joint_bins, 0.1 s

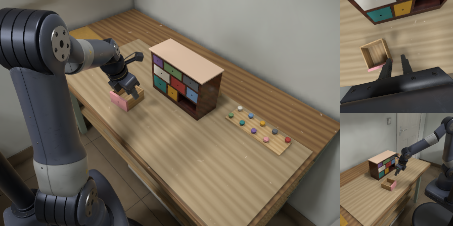R joints -51 21 99 -17 44 46, 371 314 119, 33 9 -94, 27 -96 0, 27. Torso joints 398. Base. Camera 116 -354 747, 37 59 -72, 85 -52 1

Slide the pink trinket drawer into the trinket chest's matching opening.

119 135 123 125 129 136 156 128 128 128 128
